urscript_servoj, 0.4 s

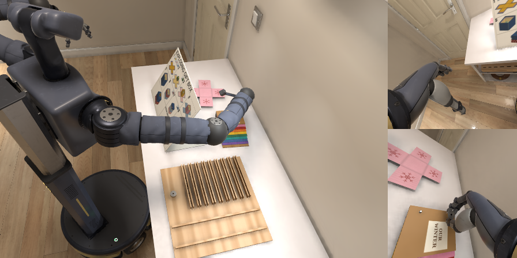R joints 82 47 -96 61 104 -41 -21, 691 -339 59, 1 0 -100, 89 46 1, 14, tips 15 31 124, 24 58 125, 5 62 125, -10 43 56, -22 42 51. L joints 61 124 -41 142 101 -58 30, 317 375 282, 0 0 -100, -100 0 0, 96, tips 15 12 123, 21 -106 124, 4 -106 125, -13 -107 122, -28 -104 102. Torso joints 662. Base. Camera -168 -729 1002, 50 38 -78, 66 -75 6
servoj([1.4274, 0.8222, -1.6842, 1.0572, 1.8173, -0.7076, -0.3642]) # right
rq_move(219) # right
set_thumb([0.015, 0.031, 0.124]) # right
set_index([0.024, 0.058, 0.125]) # right
set_middle([0.005, 0.062, 0.125]) # right
set_ring([-0.010, 0.043, 0.056]) # right
set_little([-0.022, 0.042, 0.051]) # right
servoj([1.0567, 2.1712, -0.7156, 2.4818, 1.7638, -1.0138, 0.5239]) # left
rq_move(0) # left
set_thumb([0.015, 0.012, 0.123]) # left
set_index([0.021, -0.106, 0.124]) # left
set_middle([0.004, -0.106, 0.125]) # left
set_ring([-0.013, -0.107, 0.122]) # left
set_little([-0.028, -0.104, 0.102]) # left
set_torso([0.662])
set_base([0.000, 0.000, 0.0000])

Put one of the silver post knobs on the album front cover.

servoj([1.5011, 0.8339, -1.8220, 1.1729, 1.5327, -0.6314, 0.1814]) # right
rq_move(255) # right
set_thumb([0.018, 0.048, 0.119]) # right
set_index([0.022, 0.050, 0.122]) # right
set_middle([0.005, 0.053, 0.121]) # right
set_ring([-0.011, 0.042, 0.056]) # right
set_little([-0.021, 0.041, 0.051]) # right
servoj([1.0541, 2.1690, -0.7120, 2.4817, 1.7634, -1.0153, 0.5270]) # left
set_base([0.000, 0.000, 0.0003])
